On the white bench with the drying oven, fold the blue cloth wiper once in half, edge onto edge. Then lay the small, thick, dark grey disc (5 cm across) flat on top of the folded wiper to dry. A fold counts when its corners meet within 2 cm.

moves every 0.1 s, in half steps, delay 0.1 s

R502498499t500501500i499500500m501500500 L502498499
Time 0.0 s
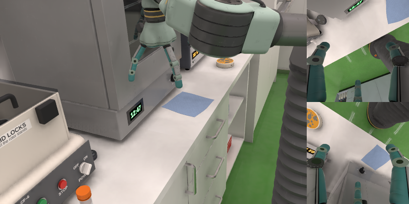C528 R551591547500600500453500412142t500418647i571541647m429541647e617540574 L498581439500600500547500588142t500582647i571459647m429459647e526534375

R502500495500496500500t500509500i492496500m508496500
R502504490500492500500t500512500i490494500m510494500
R500512480500486500500t500511500i491494500m509494500 L504496500
R499518472500478500500i499499500m501499500
R497526462500470500500t500504502i492495502m508495502
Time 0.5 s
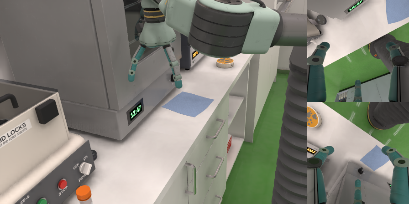C528 R551592546500600500456500410125t500430647i561535647m439535647e616540574 L498581439500600500547500588142t500582647i571459647m429459647e526534375

R497530453500464500500t500497500i497499500m503499500
R495534448500462500500t500500499i498499499m502499499
R494534446500460500500t500501498i501500498m500500498
R494536446498458501500t500506500i494497500m506497500
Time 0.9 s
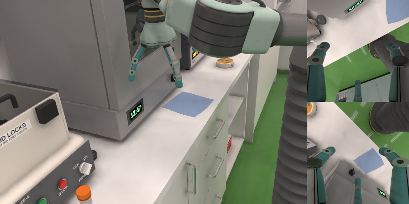C528 R550598538500600500475500403118t500431647i557533648m443533648e612543571 L498581439500600500547500588142t500582647i571459647m429459647e526534375

R496536447498458501500t500517501i479488500m521488500
R496536447498458501500t500501500i501501500m499501500
R496536447501458502500t500496499
R494538446501458502500
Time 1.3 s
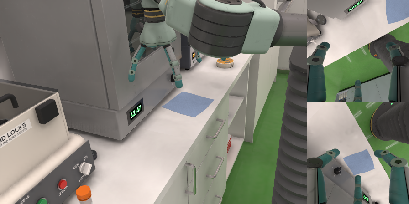C528 R549605529500600500500500400093t500442648i546526648m455526648e607546568 L498581439500600500547500588142t500582647i571459647m429459647e526534375

R494536446500458500500i505503499
R494536446500458500500t500499500
R494536446500458500500
R495536448498458501500m499500500
